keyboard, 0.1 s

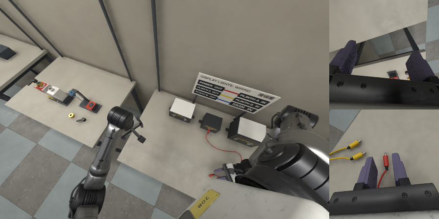R 322 821 -43, -80 57 -20, -24 0 97, 31. L -170 605 172, 0 100 0, -80 0 -60, 94. Base. Camera 1698, 0 90 43, 100 0 0

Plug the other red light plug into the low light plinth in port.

R> a5 f9 s1
